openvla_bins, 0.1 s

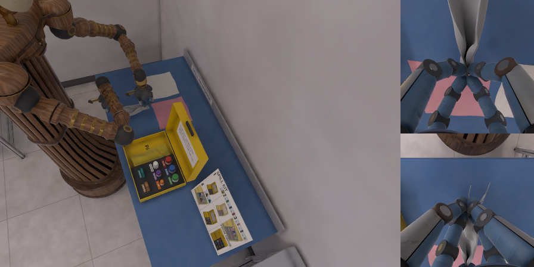R -609 -161 1665, -11 49 86, 37 -79 49, 6, tips 0 -10 183, 9 1 183, 0 15 181, -11 0 184. L -395 -222 1751, -5 51 86, -93 -33 15, 9, tips 0 16 177, 15 0 177, -1 -12 176, -11 -1 175. Base. Camera 2392, 11 -49 -86

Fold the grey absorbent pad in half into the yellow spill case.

130 130 128 129 129 127 0 128 128 128 128 128 128 128 128 128 128 128 128 129 132 131 123 130 126 0 128 128 128 128 128 128 128 128 128 128 128 128 128 128 128
